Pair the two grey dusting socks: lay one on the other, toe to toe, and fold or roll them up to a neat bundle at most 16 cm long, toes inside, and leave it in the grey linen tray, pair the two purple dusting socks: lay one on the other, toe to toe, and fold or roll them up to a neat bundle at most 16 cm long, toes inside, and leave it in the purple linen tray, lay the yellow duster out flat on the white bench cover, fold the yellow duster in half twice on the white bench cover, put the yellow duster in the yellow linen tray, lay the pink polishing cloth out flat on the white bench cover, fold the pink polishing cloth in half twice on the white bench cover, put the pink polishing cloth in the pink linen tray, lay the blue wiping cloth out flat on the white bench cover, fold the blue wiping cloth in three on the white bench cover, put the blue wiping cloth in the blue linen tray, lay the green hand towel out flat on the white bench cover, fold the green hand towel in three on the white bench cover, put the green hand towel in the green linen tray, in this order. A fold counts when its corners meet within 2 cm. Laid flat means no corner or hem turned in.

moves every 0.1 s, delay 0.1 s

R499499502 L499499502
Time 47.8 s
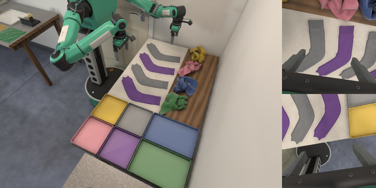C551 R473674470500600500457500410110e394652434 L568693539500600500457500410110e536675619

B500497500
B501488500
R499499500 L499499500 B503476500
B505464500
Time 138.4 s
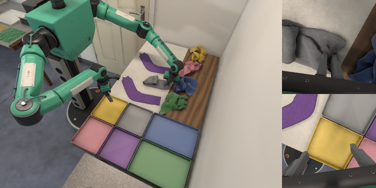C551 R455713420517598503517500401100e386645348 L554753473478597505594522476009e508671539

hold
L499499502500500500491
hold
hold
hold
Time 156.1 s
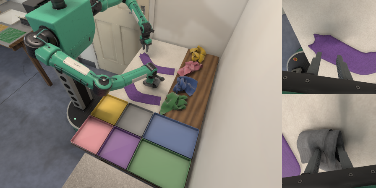C551 R527751479513595529463532413033e447677408 L513737563500600500561500421036e470652641

R500501504509500497492
R501500504509500496500
R501500502509500496495
R500499503510500495500
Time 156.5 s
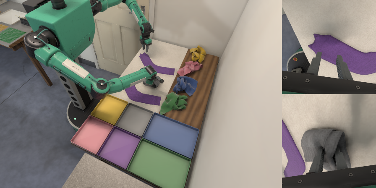C551 R527751480517590540465544417021e444681405 L513737563500600500561500421036e470652641

R500500503511500495495
R500500503512500495500
R500500503512500495496
R500500502509500496500
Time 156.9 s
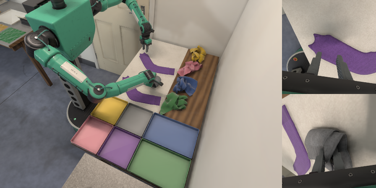C551 R528751481522581554468558425015e440686402 L513737563500600500561500421036e470652641

R500500501505500497500
R500499502
hold
R499500501
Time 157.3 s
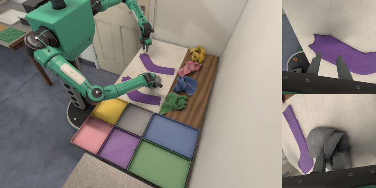C551 R528751482525577559470564429015e437690401 L513737563500600500561500421036e470652641

R498500500500500500493
R498500500500500500493
R499500500500500500495
R499501500500500500495
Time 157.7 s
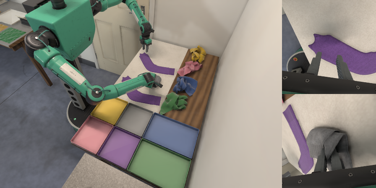C551 R528751482525577559470564430009e437690401 L513737563500600500561500421036e470652641

R499501500500500500495
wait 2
R498497500498500501500
R498493499497500501500
R498488499495500502500
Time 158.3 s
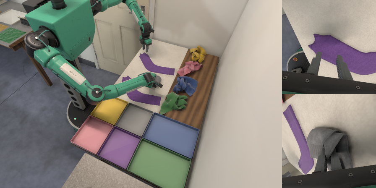C551 R528750482525578558469563429009e437688401 L513737563500600500561500421036e470652641

R499485499494500503500
R499481499493500503500
R498480498493500503500
R497479496492500503500
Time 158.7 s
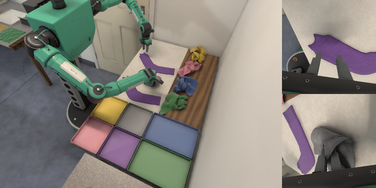C551 R528744482522583551467555423009e441681400 L513737563500600500561500421036e470652641

R497480494492500503500
R497480493492500504500
R496481491492500504500
R496482490493499503500
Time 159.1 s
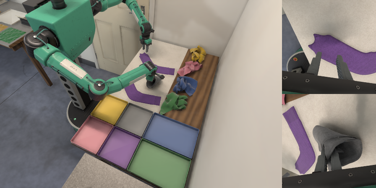C551 R527736479517590541464544418009e445673400 L513737563500600500561500421036e470652641

R495485489494500503500
R495489489495500502500
R496492491496500502500
R498495495497500501500
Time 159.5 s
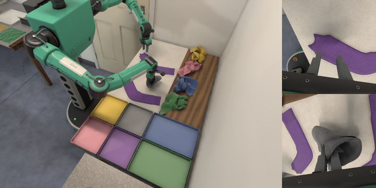C551 R526731475514593533463536414009e446668398 L513737563500600500561500421036e470652641

hold
hold
R498499499
hold
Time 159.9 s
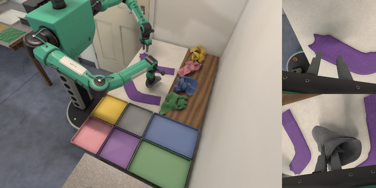C551 R526730474513594531463534414009e447667398 L513737563500600500561500421036e470652641

hold
hold
hold
hold
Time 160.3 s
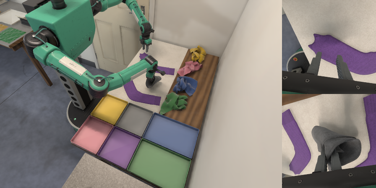C551 R526730474513594531463534414009e446667398 L513737563500600500561500421036e470652641

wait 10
R498498496
R496497493
R495496489
R493496487501500500500
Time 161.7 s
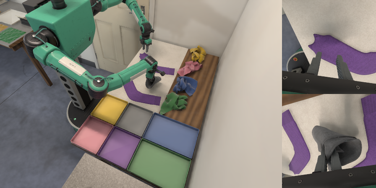C551 R525730473514594531463534414009e446667397 L513737563500600500561500421036e470652641

R492496483
R491496481501499500500
R491495477501500499500
R489494475501500499500
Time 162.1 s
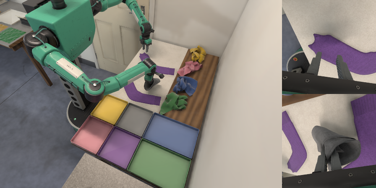C551 R522728465514593533463536414009e442667391 L513737563500600500561500421036e470652641

R488494472501500500500
R487494471502500500500
R486494469502500499500
R486495467
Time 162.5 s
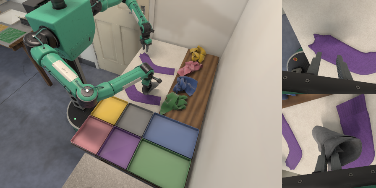C551 R518726454515593535463538415009e435666381 L513737563500600500561500421036e470652641

R485495465501500500500
R484495464502500500500
R485496464502500499500
R485497463502500499500
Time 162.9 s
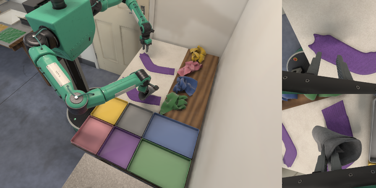C551 R512724439516592537464540416009e425666371 L513737563500600500561500421036e470652641

R485499463502500499500
R486500463502500499500
R486501463502500499500
R486503462
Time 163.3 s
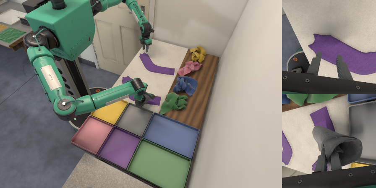C551 R506724424517590540464543417009e414666363 L513737563500600500561500421036e470652641

R486506462502500500500
R487508464502500499500
R487512467502500499500
R487516470
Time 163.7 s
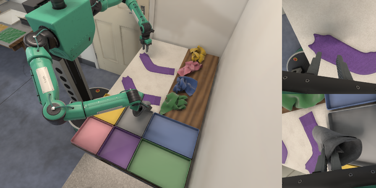C551 R501727409518589542465546418009e404666358 L513737563500600500561500421036e470652641

R489519474501500499500e487504497
R491521478501500499500
R492523483502500499500
R494523487
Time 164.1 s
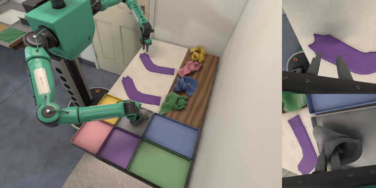C551 R497736398518588544465547419009e398668356 L513737563500600500561500421036e470652640

R496521490501500499500
R496519493
R497517496
R497514498501500500500
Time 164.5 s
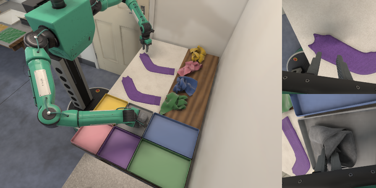C551 R496745394519587545465549420009e396672357 L513737563500600500561500421036e470652640

R498512499
R498509499
R498505500500500499500
hold
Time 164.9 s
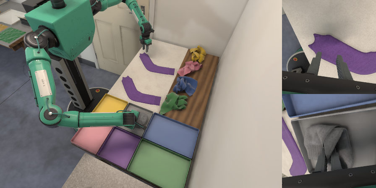C551 R495749394519587546466550421009e396675358 L513737563500600500561500421036e470652640

hold
hold
R498502500500500501515
R497502498500500501503
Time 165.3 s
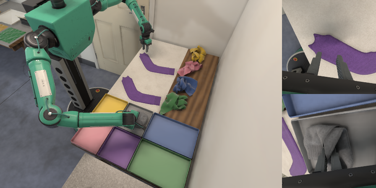C551 R495749394520586546466550421011e395675358 L513737563500600500561500421036e470652640

R497501497500500500503
R497499496
R496499495499500500522
R497499495
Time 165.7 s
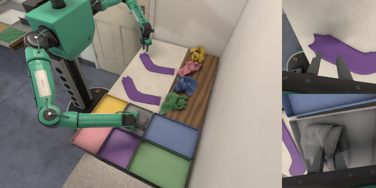C551 R495749392520586546466550421035e395675358 L513737563500600500561500421036e470652640

R496500495499500500503
R496496493498500501500
R494492491496500502503
R493485488494500503500
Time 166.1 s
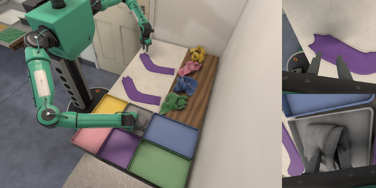C551 R493748389518588543465547419041e394673356 L513737563500600500561500421036e470652640

R492480487493500503500
R491477487492500503500
R489476488491500504504
R488474489490500504500
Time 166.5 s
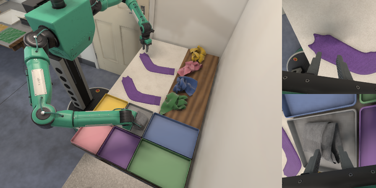C551 R490741385515593535463538415045e392668354 L513737563500600500561500421036e470652640

R488474490491500504503
R488475492491500504500
R490477495492500504500
R492481497493500503500
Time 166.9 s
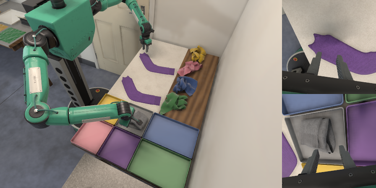C551 R486731381510597522461524411048e390661351 L513737563500600500561500421036e470652640

R494485498495500502500
R496492499
R498496500499500501505
Re504497500
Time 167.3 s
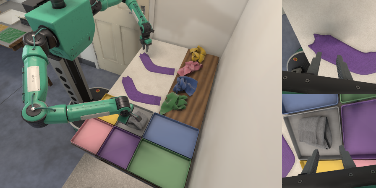C551 R484726380507598516461517410048e390657350 L513737563500600500561500421036e470652640

hold
R499499500501500500497
hold
hold
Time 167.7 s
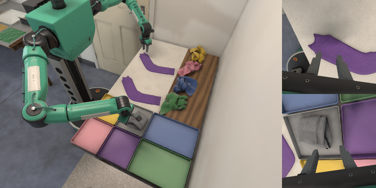C551 R484725380506598516461518410050e390656350 L513737563500600500561500421036e470652641

L499499500
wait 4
R499500501
hold
hold
hold
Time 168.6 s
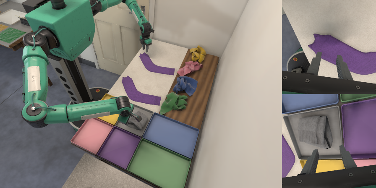C551 R484726380506598516461518410050e390657350 L513737563500600500561500421036e470652641

L497505503499502499504
L495512507499504499500
L493519512498506499500
L493522514498506499500
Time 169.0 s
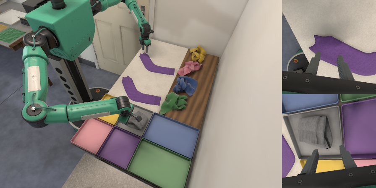C551 R484726380507598516461518410050e390657350 L512741565501600499558498419040e469651641

L493524514498507498500
R499499500 L493524512498507498500
L493521510498504499503
L496516507499501500491
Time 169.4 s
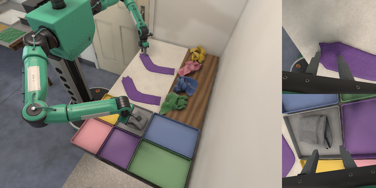C551 R484726380507598516461518410050e390657350 L510751571502600495550495413040e467650643

L499509503
L500503499500500499485
L501499496499500499500
L501499496498500499490
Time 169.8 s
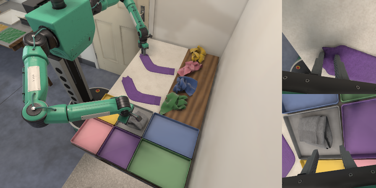C551 R484726380507598516461518410050e390657350 L510754571503600495550494413025e467651643

L501499496498500499490
L501499496498500498496
L501499495497500498500
R499499500 L501499496497500498497
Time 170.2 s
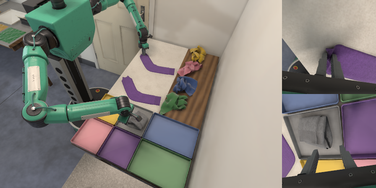C551 R484726380507598516461518410050e390657350 L511754570505600492550490414011e467651643

L501499497496500498500
L500498498496500497500
L500498499497500498500
L499499499
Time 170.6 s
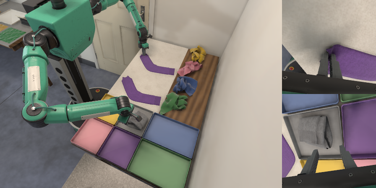C551 R484726380506598516461518410050e390657350 L511754568508599486549484414005e466650643

hold
L499499500500500500495
hold
hold
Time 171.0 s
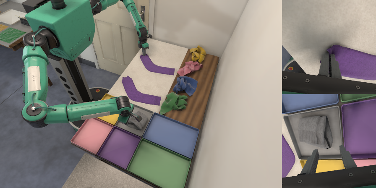C551 R484726380506598516461518410050e390657350 L511754568508599486549484414003e466650644

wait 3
L500498498
L502496497
L503493495
L504491494
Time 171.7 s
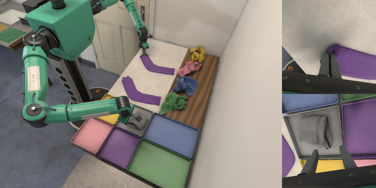C551 R484726380507598516461518410050e390657350 L512753567508599486549484414003e466650643

L505489493
L506488492
L507485491
L508483489
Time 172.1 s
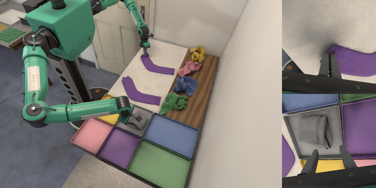C551 R484726380506598516461518410050e390657350 L515748564508599486549484414003e467651643

L509481488e507501495
L510480487
L511479486
L511478484
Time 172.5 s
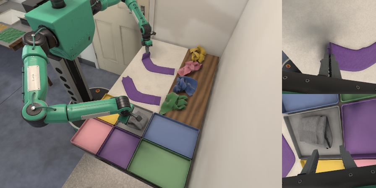C551 R484726380506598516461518410050e391656350 L519741559508599486549484414003e469651641

L513475482
L514474481
L514473479
L514472478
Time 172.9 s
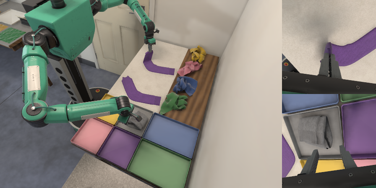C551 R484726380506598516461518410050e391656350 L525731552508599486549484414003e473654638

L515469476
L515468476
L515467476
L515467477500501500500e522505478
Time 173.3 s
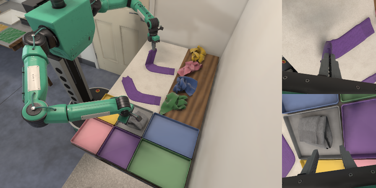C551 R484726380506598516461518410050e390656350 L531718542508599486549484414003e480658632

L515466475501504500500
L515465473501506500500
L514465470502506500500
L514463469502506500500
